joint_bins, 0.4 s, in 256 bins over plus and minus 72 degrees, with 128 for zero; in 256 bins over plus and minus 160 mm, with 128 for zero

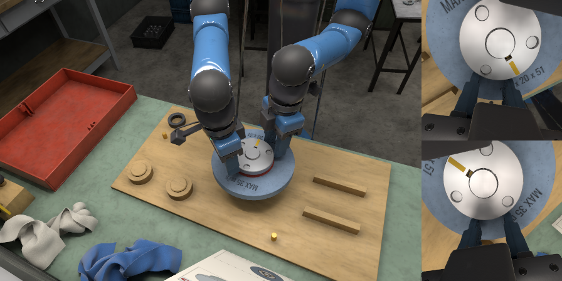R joints -26 31 68 5 -101 -110, 549 35 965, -7 7 -100, 68 73 0, 36. L joints -13 5 106 3 -106 -29, 461 117 962, 6 -7 -100, -68 -74 1, 37. Torso joints 802. Base. Camera 912 224 1526, -55 -35 -76, -43 90 -10

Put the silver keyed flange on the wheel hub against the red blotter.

128 128 125 128 131 128 98 128 128 126 128 131 128 98 128 128 128 128
